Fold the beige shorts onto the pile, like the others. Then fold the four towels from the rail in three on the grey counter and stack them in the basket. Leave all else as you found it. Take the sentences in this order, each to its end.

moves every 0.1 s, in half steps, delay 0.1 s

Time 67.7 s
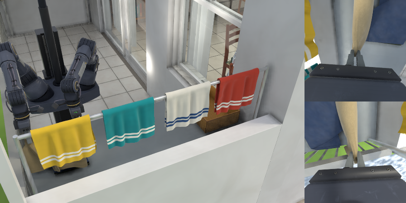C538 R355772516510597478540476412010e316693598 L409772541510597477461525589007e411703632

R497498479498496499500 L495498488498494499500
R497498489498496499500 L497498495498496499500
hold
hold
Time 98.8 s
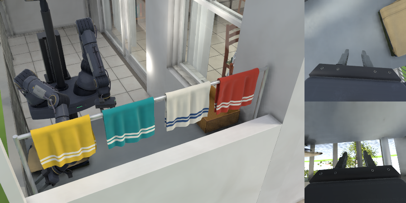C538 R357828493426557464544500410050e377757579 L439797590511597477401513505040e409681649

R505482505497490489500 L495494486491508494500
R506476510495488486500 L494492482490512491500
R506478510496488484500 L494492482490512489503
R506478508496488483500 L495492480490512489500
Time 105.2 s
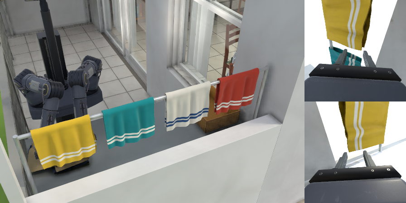C538 R380774494538450422477413545050e373738579 L429773517538450422522587455050e402732599

hold
hold
L501496502
hold
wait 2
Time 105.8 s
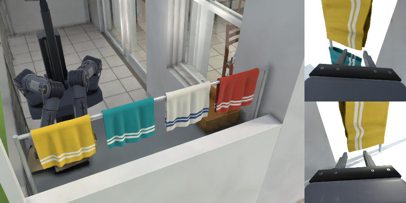C538 R380774494539450422478413545050e373738579 L429773517538450422522587455050e402732599

R505498497 L503498495
R510498492 L505496487
R512496486e504510501 L508496484
R512494485 L509494482
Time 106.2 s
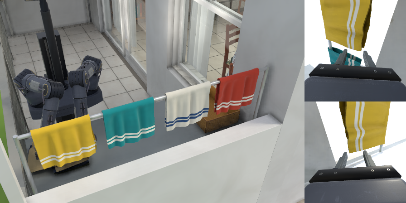C538 R381774492538450422477413545050e374738579 L430773515538450422522587455050e402733599

R512494485 L509492482
R512492485 L509490482
R510490484 L511488482
R508486484 L510486484
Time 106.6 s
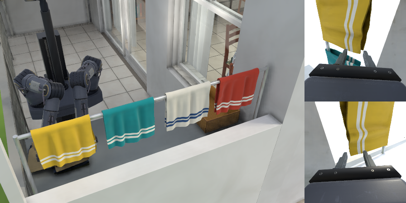C538 R384773488539450423477413545050e373739579 L432771510538450422522587455050e404734598

R506484485 L507484487
R504484491 L504486491
R503490497 L503488495
hold
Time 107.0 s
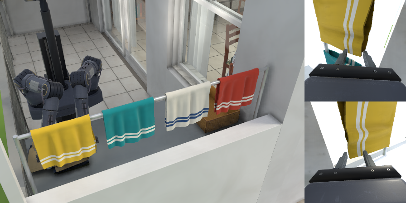C538 R385770486538450422477413545050e373737578 L434768507538450422522587455050e404733599

hold
R500498502
R500498502500500500485 L499498504498500500485
hold
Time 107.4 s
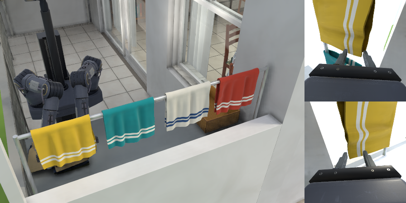C538 R385770486539450422477413545050e373737578 L434768507538450422522586455050e404734599

hold
hold
hold
hold
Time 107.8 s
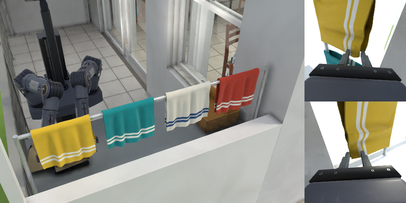C538 R385770486539450422478413545035e373737578 L434768508538449423522586455035e404734599

R500498502500500500490 L500498502500500500490
R500498502500500500490 L500498502500500500490
R500498502498500500495 L500498502500500500495
hold
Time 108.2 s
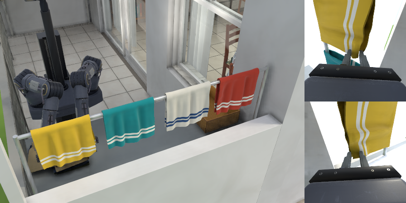C538 R385770486539450422477413545025e373737578 L434768507538450423522586455020e404734599

hold
hold
R499496504500500500490 L499498504500500500490
R499496504500500500490 L500498502500500500490
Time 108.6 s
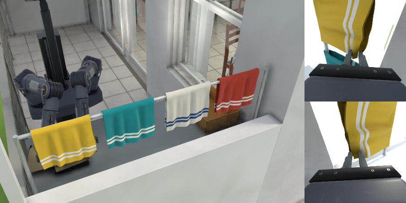C538 R385770486538450423477414545009e372738578 L434768507538450422522586455012e404734599

R500498502500500500495 L500498502500500500494
R500498502500500500495 L501500502500500500494
hold
R501498502
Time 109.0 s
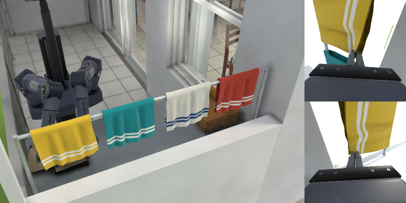C538 R385770486538450423477414545003e372738578 L434768507538450422522586455005e404734599

hold
L500498502500500500490
hold
hold
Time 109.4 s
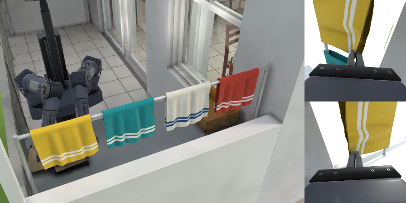C538 R385770486538450423477414545003e372738578 L434768507538450422522586455005e404734598

L499498504
hold
hold
hold
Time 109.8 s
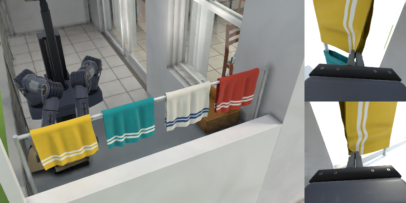C538 R385770486538450423477414545003e372738578 L434768508538450422522586455005e404734599

hold
hold
hold
hold
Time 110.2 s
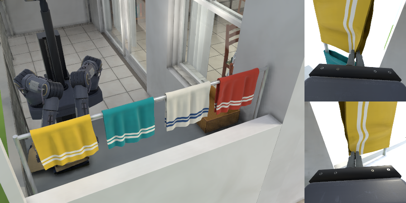C538 R385770486538450423477414545003e372738578 L434768507538450422522586455005e404734599

hold
hold
hold
hold
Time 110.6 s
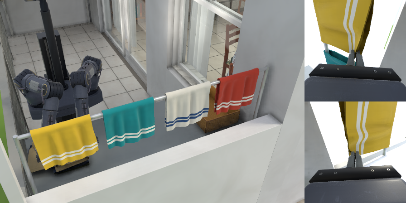C538 R385770486538450423477414545003e372738578 L434768507538450422522586455005e404734599

hold
hold
hold
hold
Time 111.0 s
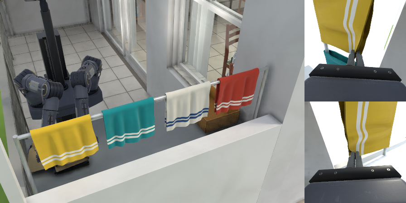C538 R385770486538450423477414545003e372738578 L434768507538450422522586455005e404734599

hold
hold
hold
hold
hold
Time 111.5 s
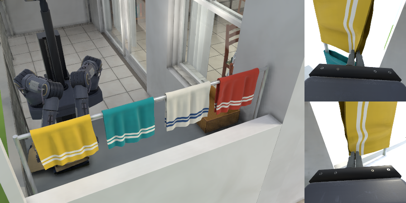C538 R385770486538450423477414545003e372738578 L434768507538450422522586455005e404734599

hold
hold
hold
hold
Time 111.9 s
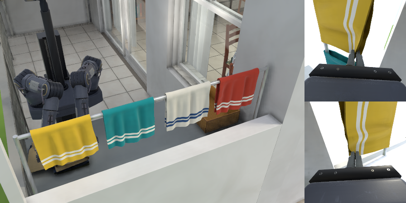C538 R385770486538450423477414545003e372738578 L434768507538450422522586455005e404734599

hold
hold
hold
hold
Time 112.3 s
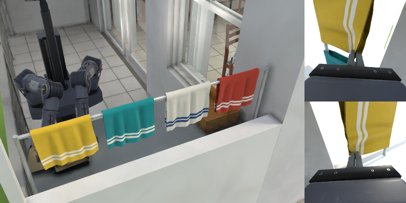C538 R385770486538450423477414545003e372738578 L434768507538450422522586455005e404734599

hold
hold
hold
hold
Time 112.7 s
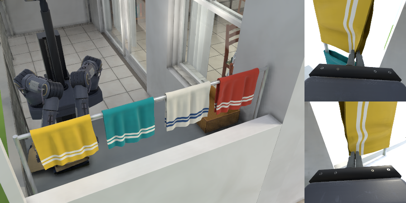C538 R385770486538450423477414545003e372738578 L434768507538450422522586455005e404734599

hold
hold
hold
hold
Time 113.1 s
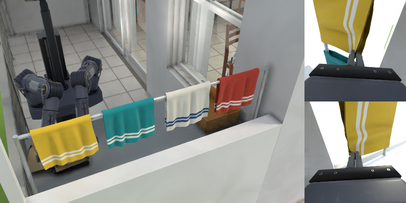C538 R385770486538450423477414545003e372738578 L434768507538450422522586455005e404734599

hold
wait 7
R495494513 L495494513
R488488524501500502500 L489492526501500502500
R486484530503500503500 L485488533
